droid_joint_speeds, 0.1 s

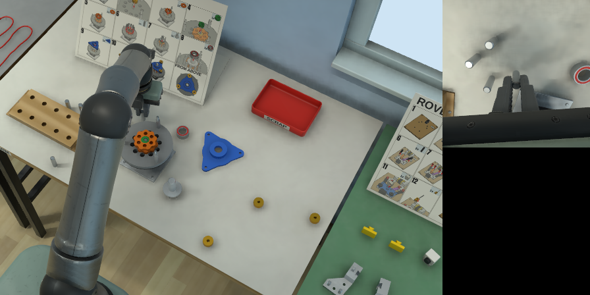R joints -9 38 15 92 -12 51 8, 569 187 877, 0 0 -100, 35 -94 0, 11. Torso joints 471. Base. Camera -184 -446 2303, 46 24 -86, 51 -86 3

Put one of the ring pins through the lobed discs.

[0.11, -0.35, 0.07, 0.05, 0.08, 0.28, -0.18, 1.00, 0.000, 0.000, 0.000, 0.00]
